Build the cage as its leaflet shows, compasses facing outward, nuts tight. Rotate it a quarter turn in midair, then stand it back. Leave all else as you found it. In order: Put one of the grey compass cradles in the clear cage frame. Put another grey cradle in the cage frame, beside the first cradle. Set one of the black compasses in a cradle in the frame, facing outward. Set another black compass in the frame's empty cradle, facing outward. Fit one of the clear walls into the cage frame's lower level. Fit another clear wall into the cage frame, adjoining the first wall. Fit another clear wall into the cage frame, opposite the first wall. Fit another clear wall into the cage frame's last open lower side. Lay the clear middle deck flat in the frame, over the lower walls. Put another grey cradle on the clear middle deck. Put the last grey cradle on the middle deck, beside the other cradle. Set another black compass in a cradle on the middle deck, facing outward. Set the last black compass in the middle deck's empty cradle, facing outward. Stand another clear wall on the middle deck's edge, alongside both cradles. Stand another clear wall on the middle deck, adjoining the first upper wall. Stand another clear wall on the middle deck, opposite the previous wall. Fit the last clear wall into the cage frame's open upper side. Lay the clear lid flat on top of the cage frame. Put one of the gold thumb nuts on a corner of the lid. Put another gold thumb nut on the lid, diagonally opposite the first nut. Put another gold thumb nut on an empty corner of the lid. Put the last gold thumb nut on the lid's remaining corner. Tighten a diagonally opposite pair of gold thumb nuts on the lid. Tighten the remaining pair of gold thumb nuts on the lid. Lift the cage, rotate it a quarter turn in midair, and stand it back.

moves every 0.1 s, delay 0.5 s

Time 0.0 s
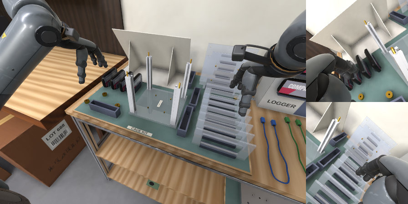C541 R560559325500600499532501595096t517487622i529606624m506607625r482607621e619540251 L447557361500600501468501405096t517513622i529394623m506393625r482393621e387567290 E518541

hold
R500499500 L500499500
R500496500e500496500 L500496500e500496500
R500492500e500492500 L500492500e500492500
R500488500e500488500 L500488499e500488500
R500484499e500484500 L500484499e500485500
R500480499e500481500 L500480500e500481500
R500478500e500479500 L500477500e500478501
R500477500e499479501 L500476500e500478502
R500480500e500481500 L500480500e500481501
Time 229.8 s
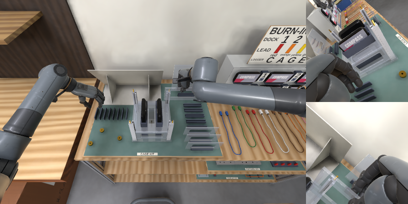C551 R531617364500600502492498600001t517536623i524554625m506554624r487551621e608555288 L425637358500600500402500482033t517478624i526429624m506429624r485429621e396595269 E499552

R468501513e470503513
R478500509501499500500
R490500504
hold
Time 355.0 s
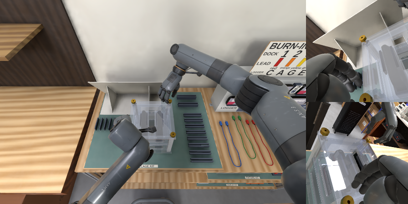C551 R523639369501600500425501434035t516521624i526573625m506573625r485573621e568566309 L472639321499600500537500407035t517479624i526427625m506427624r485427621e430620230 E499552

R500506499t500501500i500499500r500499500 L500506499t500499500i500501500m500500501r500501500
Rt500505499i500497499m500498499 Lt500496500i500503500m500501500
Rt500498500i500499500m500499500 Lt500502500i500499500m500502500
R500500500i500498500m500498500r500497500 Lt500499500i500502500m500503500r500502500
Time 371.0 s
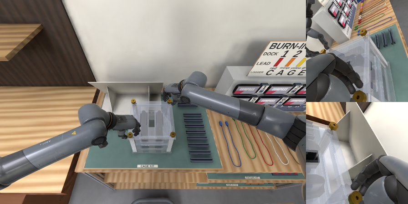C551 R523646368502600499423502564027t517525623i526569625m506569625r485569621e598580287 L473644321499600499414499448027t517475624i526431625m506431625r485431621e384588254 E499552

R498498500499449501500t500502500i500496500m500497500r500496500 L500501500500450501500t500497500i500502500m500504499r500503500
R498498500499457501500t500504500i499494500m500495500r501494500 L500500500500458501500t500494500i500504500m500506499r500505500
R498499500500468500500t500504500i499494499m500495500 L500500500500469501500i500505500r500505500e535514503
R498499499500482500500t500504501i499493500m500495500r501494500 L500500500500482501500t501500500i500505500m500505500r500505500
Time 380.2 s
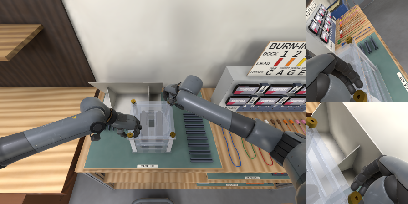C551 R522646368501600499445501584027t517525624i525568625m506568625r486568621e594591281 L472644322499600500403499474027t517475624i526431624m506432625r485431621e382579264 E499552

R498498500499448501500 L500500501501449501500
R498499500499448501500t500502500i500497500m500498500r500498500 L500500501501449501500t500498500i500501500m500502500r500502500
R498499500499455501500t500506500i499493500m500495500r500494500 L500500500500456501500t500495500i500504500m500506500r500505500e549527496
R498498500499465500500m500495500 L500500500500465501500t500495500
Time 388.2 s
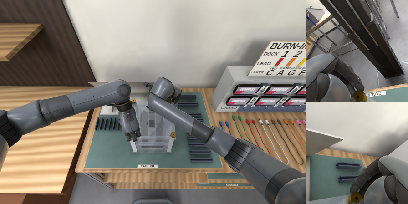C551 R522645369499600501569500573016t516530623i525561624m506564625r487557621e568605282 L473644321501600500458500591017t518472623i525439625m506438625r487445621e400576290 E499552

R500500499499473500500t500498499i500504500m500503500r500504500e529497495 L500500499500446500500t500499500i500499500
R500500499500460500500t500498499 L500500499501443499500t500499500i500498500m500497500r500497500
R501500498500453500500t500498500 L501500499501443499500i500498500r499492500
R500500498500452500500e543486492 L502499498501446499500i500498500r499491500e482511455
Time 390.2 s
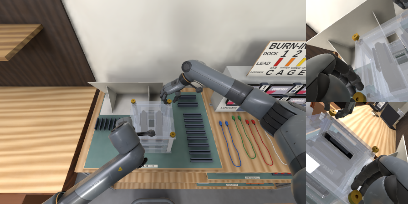C551 R523645368501600500401501484027t517525624i525568625m506568625r485569621e587578297 L473644322500600500535500406022t517475623i525436625m506437625r486437621e415616239 E499552

Rt500506498i500498499m500499499 Lt501492499i500503498m500502499
Rt500511497i500495498m500498498 Lt501489498i500505497m500503499
R500500499499503500500t500509498i500496499 L500500499500503500500t501494499i500505499
R499499499500513500500i500496499 L500500499500514500500t501494498i500505498
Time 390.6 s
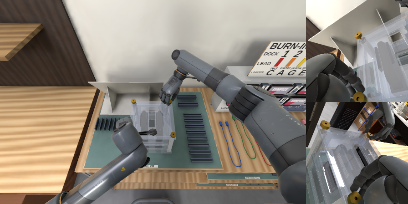C551 R524645368500600499424500435019t517528624i525564625m506563625r486563621e567573307 L473644322500600500536500407020t517476623i525441625m506437624r487445621e418617239 E499552

R499499499500525500500t501509498 L500501499500528500500t501493498e466484501
R499499500500537500500e547510480 L500501499500542500500t500491498i499507498m500503499r500501500
R499499500500546501500 L500500499500553500500t500490498m500504499
R499500500501551501500t502510498i500495499m500496499 L499500499500557500500t500489498i499508498
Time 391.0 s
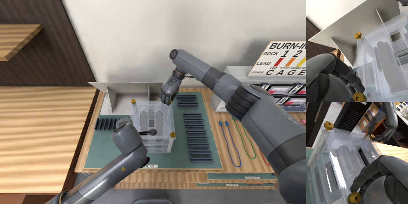C551 R523645368501600500425501434017t517529623i525563624m506562625r486558621e564573307 L473644321500600500536500407016t517472623i525441624m506438624r487445620e417617239 E499552

R499500501501550500500t502511497 L499500499500557500500t501487497m500504499
R499500500500548501500t502512496i499494498m500495498 L498500500500554499500
R500500501500546501500e519516474 L498501501499551499500
R500500501501544501500 L498501502499550500500
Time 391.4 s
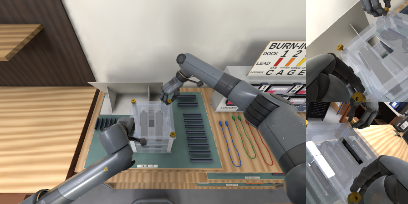C551 R523645368502600499404501472016t516530624i525563624m506563625r486558621e576576303 L473644322499600500487500401016t517472623i524442624m506438624r487446621e404610240 E499552

R499500501501544501500 L498500502499549500500
R499500501501546500500 L498500502499551499500e510483540
R499500502501549500500 L498500503500555499500
R500500502501550500500 L499500503500557499500
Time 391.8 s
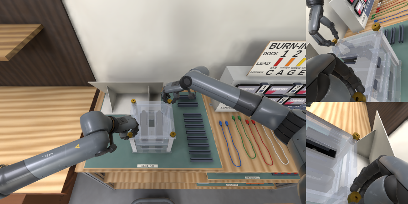C551 R523645368501600498410502544016t517531623i525563624m506563625r486558621e595579291 L473644321499600501418500442015t517472623i524442625m506439624r487446620e384589252 E499552

R500500502500551499500 L499500503499558500500
R500500502500551499500 L500500504499552500500t499488497
R501499502500551499500 L501500504500541500500
R501499502500546499500 L502500503500528501500t499494499i500505499m500502500
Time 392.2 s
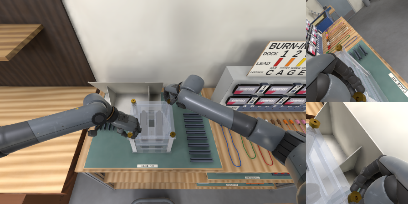C551 R522645368500600499458501591016t517531623i525563624m506563625r486558621e595590282 L473644321499600501401499514015t518472623i524442625m506439624r487446620e383575270 E499552

R501499501500537499500e464502512 L502500503500513501500t500501500i500501500m500501500
R501499501500525499500t501506498i500497499m500498499 Li500500499m500499500r500499500
R501499501500511499500t501500500i500501500m500499500 Lt500502500i500499500m500499500r500498500
Rt500499500m500501500r500501500 L502500502501493500500t500502500i500499500m500498500r500497500
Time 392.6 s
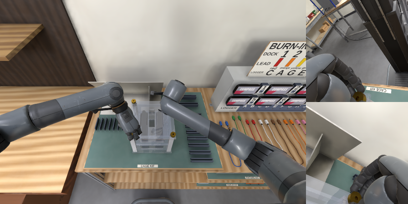C551 R522645369499600500532500595016t517530623i525563624m506562625r486558621e580602280 L473644321501600500441500580015t518472623i525442625m506439624r487446620e395577286 E499552

Rt500499500i500502500m500502500r500502500 L502500501501480500500t500503500i500498500m500497500r500496500
R500500500500493499500t500499500i500502500m500503500r500503500 L501500501500465500500t499504500i501493499m500495500r499491500
R500500500500482499500t500499500i500503500m500503500r500504500 L500500500500453500500t499501500i501492498r499491500e472496471
R500500500500470500500i500502500m500503500 L500500500500446500500t499499500r499491500
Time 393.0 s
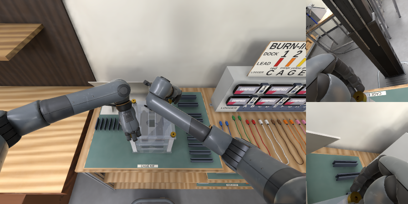C551 R522645369499600501572500570017t517529623i525563624m506562625r486558621e566605283 L473644321500600500456500590018t518473623i525440625m506437625r487446620e400577290 E499552

R501500499500458500500t500499499 L501500500501443500500i500498500
R501500498500452500500m500501500e545488491 L502500499501444499500i500501501e477502458
R501500498500452500500 L503499499501446499500e486516454
R501500499499453501500 L502499500501448499500
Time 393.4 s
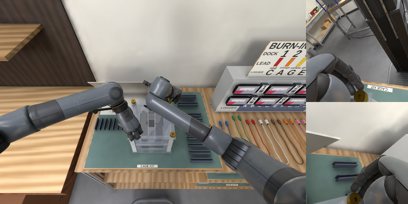C551 R522645369500600501567499575022t517526623i525565624m506565625r486560621e565604283 L473644322500600501425499567027t518477623i525434625m506433625r486438620e395577285 E499552

R500500499499453501500t500500501m500501500r500504500 L501499500501448499500e507539454
R500500500500454501500i500501500r499507500 L501500501501448500500
R500499500500454501500m500501500 L501500501501447500500
R501499500500454501500 L501499501501448500500
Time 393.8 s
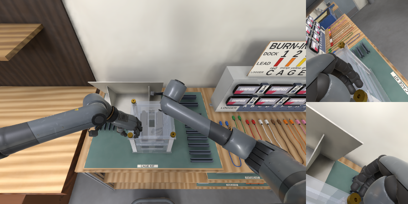C551 R522645369501600500511499599025t517525623i525567624m506567625r486562621e581602280 L473644322499600500401499490028t517475623i526431625m506432625r485432620e383576269 E499552

R502500500500455501500 L500500501501448501500
R502500500499456500500 L500501501501449501500i500501500m500502500
R501500500499454500500r500499500 L500500501500454501500t500495500i499506500m500506500r500504500
R499499500499451501500 L499500501500462501500
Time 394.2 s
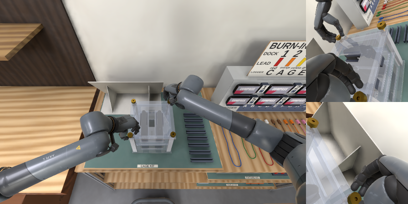C551 R522645368501600499444501583026t517525623i525567624m506568625r486568621e595592281 L473644322500600499436499423027t517476624i525431625m506432625r485431620e385591250 E499552

R498499500499449501500 L500500500500475501500t500501500i499506500m500506500r500504500e528511503
R497498500499448501500t500501500i500501501m500499500r500498500 Lt500501500i499506500m500506500r500504500
R497499499499454500500t500505500i500497501m500495500r501494500 L499501500500498501500i499506500m500501499r500504500
R498499498499464500500t500505500i500496500m500495500 Li499506500r500504500
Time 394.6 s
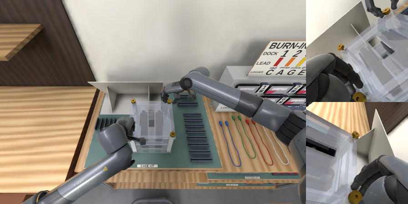C551 R523645368502600500405502530026t517525624i525568624m506568625r485569621e595579290 L473644322501600500507500400026t517475623i525432625m506433625r485432620e404611239 E499552

R500498498500477499500t500505500i499493500m500495500r501494499 Lt500498500i500503500m500502499r500504500
R500498498500490499500t500499500i499494500m500495500r501494499 Lt500492498i500503498m500504499r501508500
Ri500499500m500494500r500494500 Lt501487497i500506497m500505499
Rt500506498i500497498m500499499r500497500 Lt501485496i499509496m500506498
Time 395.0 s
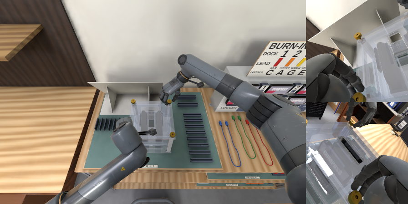C551 R523645368500600500410500457026t517526624i525569625m506568625r486567621e578576302 L473644322500600500536500407019t517475624i525440625m506439626r486437620e417617238 E499552

Rt501513497i500496498 Lt501487497
R500500500500508500500t502519495i499492498m500497498 L500500499500508500500t501480494i499513495m500508497
R499500500500520500500t502519494i499490497m500495497 L500500499500520500500t502475492i499515494m500509496
R499500499500534500500m500494498 L500500498500534500500t502474491i499515494m500510496r500501500
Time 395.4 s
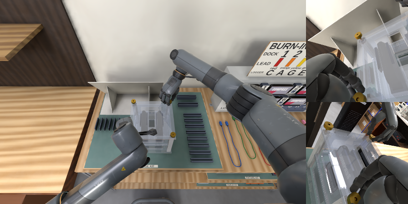C551 R523645368501600500425500434019t517527624i525563626m506562625r486559621e564573307 L473644322500600500536500407017t517474624i525442625m506439625r487444621e417617239 E499552

R499500500500547501500t502519494i499488496m500494497e556512474 L499500498500546500500
R499500500501552501500t503520494m500493498 L499500499500551500500
R499500500501550500500t503522493i499486496m500492497 L498500499500550500500i499515494
R499500501500549501500t504524491i499485495e532509472 L498500500500549500500
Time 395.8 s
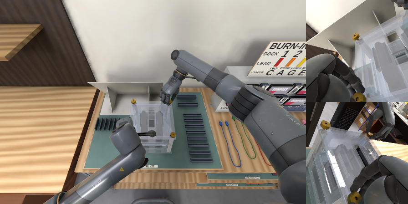C551 R523645368501600499419501441016t517530623i525563625m506562625r487557621e566573307 L473645322500600500528500404015t517472623i524443624m506440625r487447620e416616238 E499552

R499501501500548501500m500491496e517526469 L498500501499548500500
R499500501500548501500e506536468 L498500501499548500500
R500500502501549500500 L498500502499548499500
R500500502501550500500 L497500503499549499500
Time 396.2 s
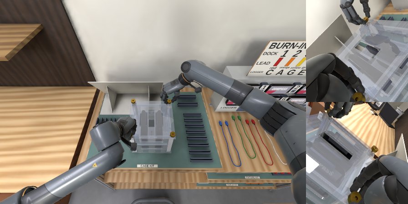C551 R523645368502600499400502506015t516531623i525563625m506563625r487557621e587578298 L473644322499600500462500408014t516472623i524443625m506439625r487448620e397605241 E499552

R500500502501553500500 L497500503500552500500
R501500503500555499500 L498500503500553500500
R501501503500557499500t508524492m500490496 L499500503499555500500t498476492m500510496
R501500503500556499500t510524492 L499500503499555500500
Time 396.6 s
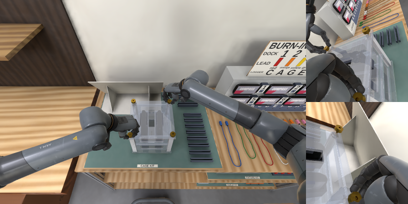C551 R522645368500600498429501570015t515532623i525563625m506563625r487557621e596587285 L473644321499600501410499456014t517472623i524443625m506440625r487448620e382585256 E499552

R502500502500548498500t512525491i499487495 L500499503500548499500t494477492
R503501501500537498500t509522492i499490496m500490496 L501499503500538500500t494481493i499514494m500509496
R504500500500523499500t502509497i500497499m500496498 L501499502500523501500t496493498i500506498m500504498
Rt498499500i500502501m500499500 L503499503500510501500t499502500i500499500m500501499
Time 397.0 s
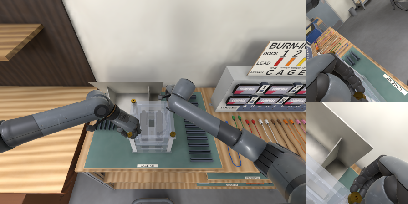C551 R522645368499600500500500600015t512531623i525562625m506564625r487557621e586601278 L473644321499600501405499531012t522470623i524442625m506440625r487448620e385575274 E499552

Rt499498500i500503500m500500499r500501500 Lt499503500i500499500m500500499r500499500
R505500499499500499500t500499500i500503500m500501500r500503500 L503499503501500500500t498503501i500499500m500499500r500497500
R503501499499490499500t500499500i500503500m500502500r500503500e513497499 L502499502501490500500t499503500i500499500m500499500r500496500
R500501499500477500500t500497500i500504500m500504500r500506500 L501500501500477500500t499504500i500496500m500496500r499494500
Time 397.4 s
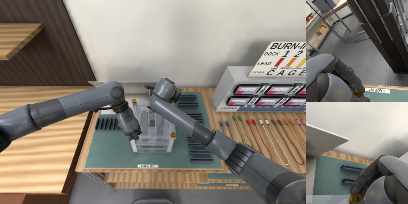C551 R522644369500600501559499581014t513531623i525559624m506565625r487557621e568607280 L473644321501600500441500581010t524468623i524443625m506440625r487448620e397576286 E499552

R500501500500463500500t503496500i500505500r499509500 L501500500500463500500t496506500i501491499m500493500r499488500
R499500499499451500500t506502500i500499500m500497499r500499500 L501500500500452500500t493498500i500500499m500503499r500499501
R498500498500453500500t504503500i500496500m500494499e540485496 L500499500500454500500t494494500i500501499r500504501
R498499498500463500500t502502500m500495500 L500499499501464499500i500501500r500505500
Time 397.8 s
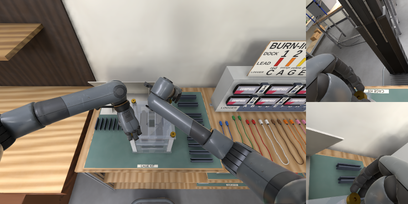C551 R522644369500600501561499579021t512527623i525563624m506566625r486559621e565607280 L473644321500600501443500582018t524472623i525439625m506438625r487446620e397577288 E499552

R499499500500478501500i500496500m500496500r500495500 L501499499501479499500t499499500i500498500m500505500r501506499
R500500500500492501500i500501500m500496500r500495500 L501500499500492499500t501495499i500501500m500501500r500499500
Ri500501500m500495500r500495500 Lt503485496i499507498m500503498
Rt500503500i500498500m500499500r500499500 L500500500t504475492i499512496m500505497
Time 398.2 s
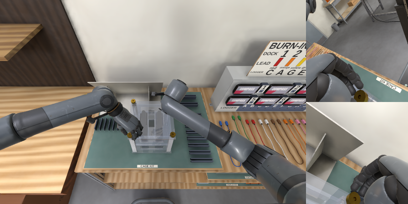C551 R522645369501600500507500600024t516525624i525565624m506567625r486563621e579604277 L473644321499600500407499536023t518475623i525434625m506436625r486439621e389576278 E499552

R501500499t501512498i499493499m500499499 L501499499500501500500t504473491i499512496m500507497
Rt502519495i499489497m500497498 L502499499
R501500500500504500500t502516495i499491497m500496498 L502499499500505500500m500508497
R500500500500514500500t502517495i499490497m500495498 L502500499500515500500
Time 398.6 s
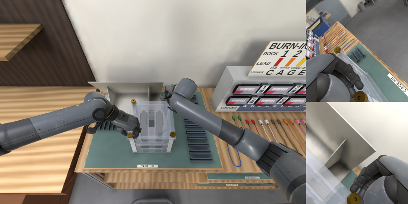C551 R522645368500600500481500598020t517526624i525564625m506561625r487557621e587600277 L473644321500600500401500510020t516474624i525435624m506439625r487444621e384575271 E499552

R500499501500527500500t503516495i499490496 L502500499500527500500
R500499501500539500500t504518494i499489496m500494497 L501500499500540501500
R501499501500543500500t506520493i499489496m500492497 L501500499500544501500
R502499501501538499500t506520494i499491497e467506508 L500500498499538500500t501477491i499514495
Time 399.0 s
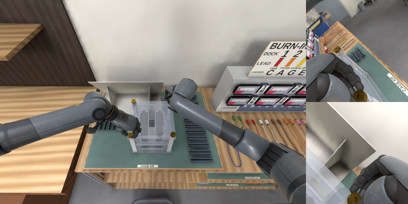C551 R522645368500600500481500598016t516529623i525562625m506562624r487556621e588600277 L473644322500600500401500511016t517471623i525438623m506439624r486442621e384575271 E499552

R503499499501527499500t505517495i500495498 L500499497499527500500
R503499499500513499500t507520494i500495498m500490496 L500499497500514501500t497479493i499516495m500504498
Rt508523492i499493497m500489495 L500499496500505501500
Rt509524491
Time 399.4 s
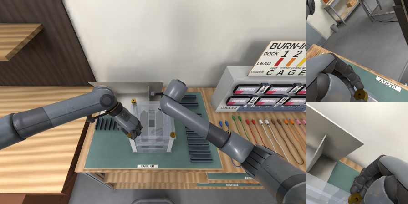C551 R521645368499600500526500597015t515530623i525559624m506563625r487556621e579605277 L473644322500600501415499553014t519469623i525436624m506441624r486442621e389576278 E499552

Rt509524492
Lt494479492
hold
Rt506515496i500496499m500493498
